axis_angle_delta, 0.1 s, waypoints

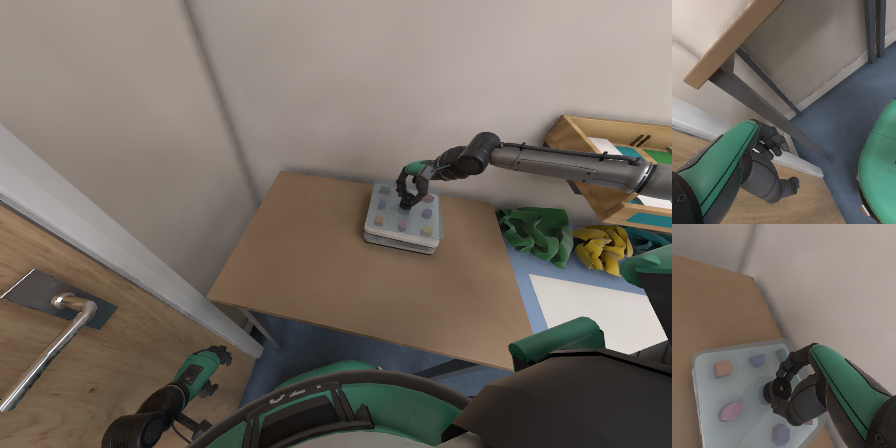R 478 -350 919, 0 0 -100, 98 19 0, 28, tips 14 25 124, 24 67 125, 6 70 125, -10 41 57, -22 41 52. L 245 238 644, 0 1 -100, -88 47 1, 40, tips 15 -19 125, 21 -74 125, 4 -74 125, -12 -75 122, -27 -77 109. Base. Camera 105 -23 1352, 60 -19 -78, -28 -96 2

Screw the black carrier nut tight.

right position: 0.2 0.0 0.0; rotation: 0.00 0.01 -1.00 42.8; gripper: 1.3; thumb: 0.5 3.7 -1.6; index: -0.3 -1.9 -0.7; middle: -0.1 -2.1 -0.9; ring: -0.1 0.1 0.0; little: 0.0 0.1 0.0
left position: 0.0 0.0 0.0; rotation: -0.29 0.02 0.96 0.8; gripper: 3.9; thumb: 0.1 0.0 -0.1; index: 0.0 0.0 0.0; middle: 0.0 -0.1 0.0; ring: 0.0 0.0 0.0; little: 0.0 0.0 0.0
base: 0.0 0.0 0.0
